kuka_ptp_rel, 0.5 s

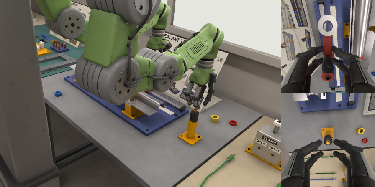R joints -11 -15 79 37 44 -126 54, 505 -119 175, -1 0 -100, 100 1 -1, 28, tips 18 -22 147, 18 22 147, -18 22 147, -18 -22 147. L joints 1 23 22 67 123 144 116, 590 206 185, 0 0 -100, -100 10 0, 15, tips 19 14 147, 18 -17 147, -18 -16 146, -18 15 146. Torso joints 845. Base. Camera -244 -629 693, 58 65 -49, 76 -65 5

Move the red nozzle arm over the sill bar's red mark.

R: PTP_REL {A1 0.03, A2 0.34, A3 -0.24, A4 -0.20, A5 -0.03, A6 0.07, A7 -0.07}
L: PTP_REL {A1 1.59, A2 -8.76, A3 8.97, A4 1.06, A5 -2.59, A6 3.66, A7 -28.91}
L: GRIP(0.5)
L: SET_thumb({thumb_x 0.3, thumb_y 0.3, thumb_z -0.2})
L: SET_index({index_x 0.0, index_y 0.4, index_z -0.9})
L: SET_ring({ring_x 0.0, ring_y -0.1, ring_z -0.1})
